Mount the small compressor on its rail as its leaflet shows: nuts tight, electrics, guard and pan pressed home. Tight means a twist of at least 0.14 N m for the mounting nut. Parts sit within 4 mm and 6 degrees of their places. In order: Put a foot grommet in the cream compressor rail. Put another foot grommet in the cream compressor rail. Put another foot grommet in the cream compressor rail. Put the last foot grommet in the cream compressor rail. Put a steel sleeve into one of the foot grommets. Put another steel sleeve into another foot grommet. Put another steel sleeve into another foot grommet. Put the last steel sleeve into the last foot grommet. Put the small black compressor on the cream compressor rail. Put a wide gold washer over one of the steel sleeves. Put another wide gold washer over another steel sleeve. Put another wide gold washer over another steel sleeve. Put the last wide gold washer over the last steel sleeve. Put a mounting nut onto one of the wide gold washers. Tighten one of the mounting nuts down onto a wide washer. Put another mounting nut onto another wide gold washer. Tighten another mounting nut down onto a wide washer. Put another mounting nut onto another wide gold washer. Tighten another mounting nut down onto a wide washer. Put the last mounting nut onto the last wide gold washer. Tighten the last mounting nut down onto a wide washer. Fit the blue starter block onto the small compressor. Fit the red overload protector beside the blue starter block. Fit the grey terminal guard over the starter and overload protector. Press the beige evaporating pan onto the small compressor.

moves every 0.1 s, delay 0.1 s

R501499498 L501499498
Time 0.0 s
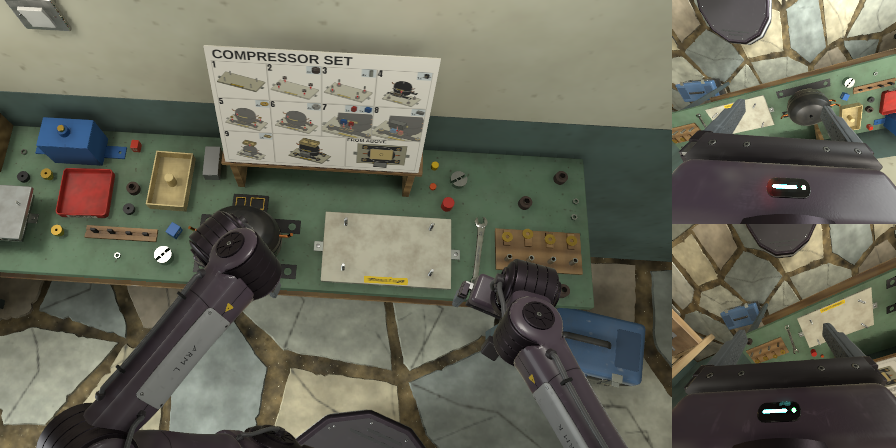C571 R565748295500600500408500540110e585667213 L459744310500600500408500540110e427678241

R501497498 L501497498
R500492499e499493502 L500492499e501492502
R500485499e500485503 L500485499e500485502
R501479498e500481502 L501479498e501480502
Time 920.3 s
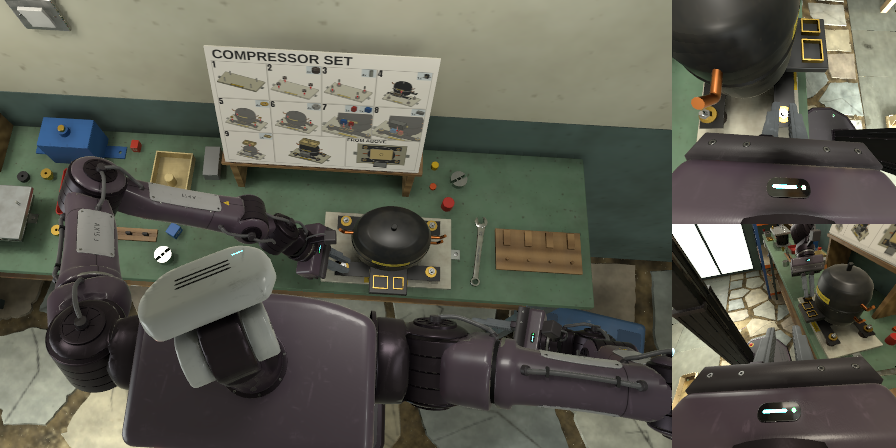C571 R565783294411540523525500597024e602674257 L505817335564576490485499401012e398722341

L500499500500500500509
hold
hold
hold
hold
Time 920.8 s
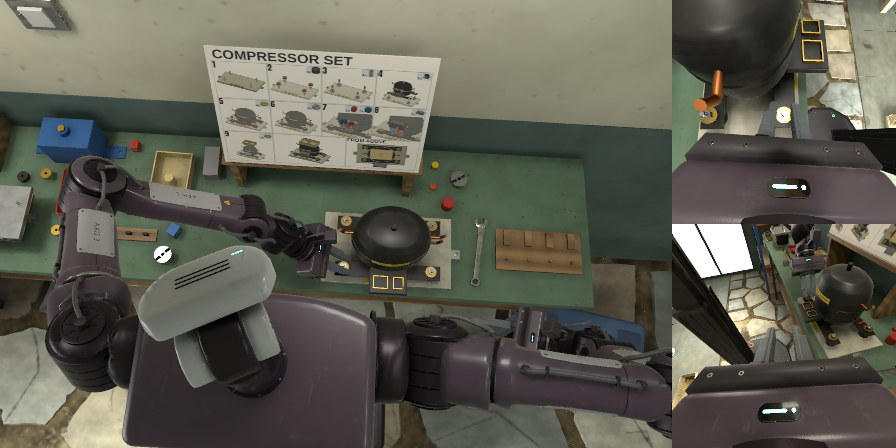C571 R565783294411540523525500597024e602674257 L506817335565576490485499401021e398722341

L498500499500497500500
L498500500500492500500
L499499500501487500500
L499498500501484500500
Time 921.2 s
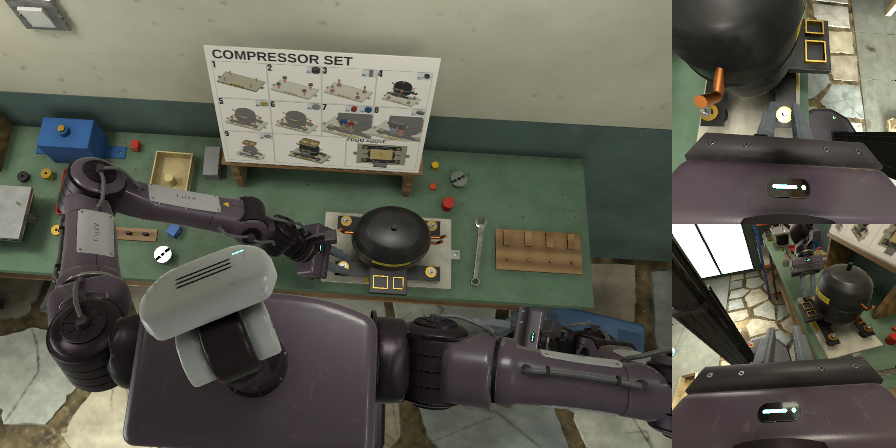C571 R565783294411540523525500597024e602674257 L505817335565576495494499400021e396723340

L499499500500482500500
L499499501500481499500
L499500500500481499500
L499500500500482500500
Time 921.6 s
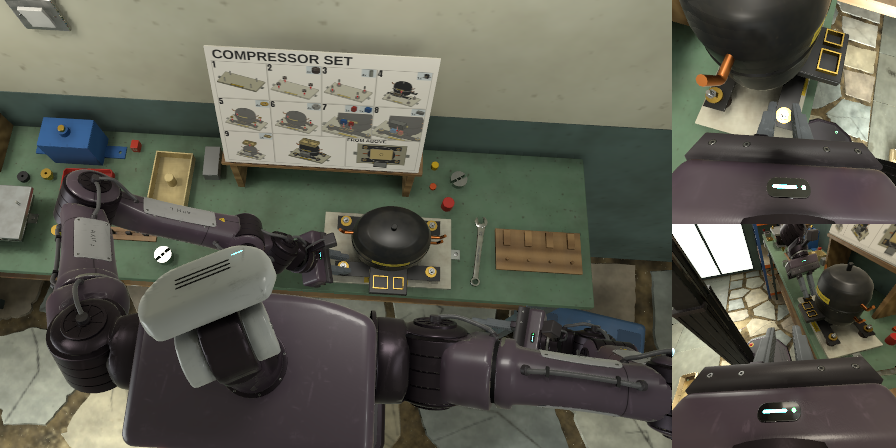C571 R565783294411540523525500597024e602674257 L505817336564576514522499402021e393729336

L499500500501482500500e504511495
L499499500501482500500
L499499500500481500500
L498500500500481500500
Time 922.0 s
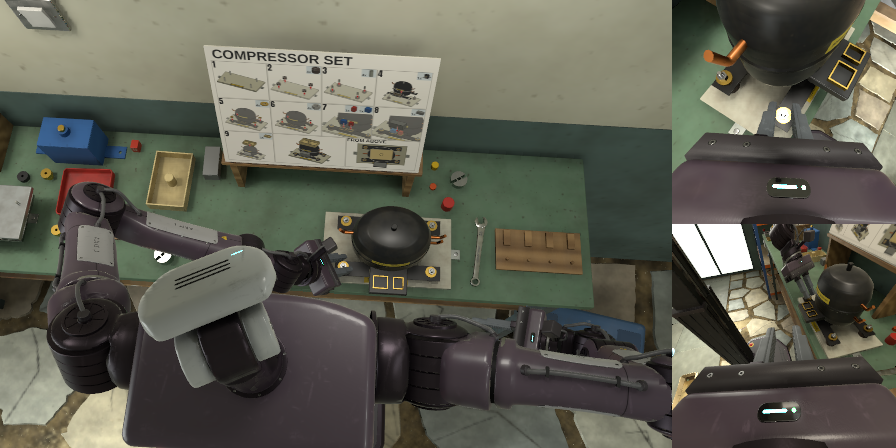C571 R565783294411540523525500597024e602674257 L505817336557576531548500412021e395734333

L498500499500482500500
L499499500501482500500
L498499501501481500500
L498500500500481500500
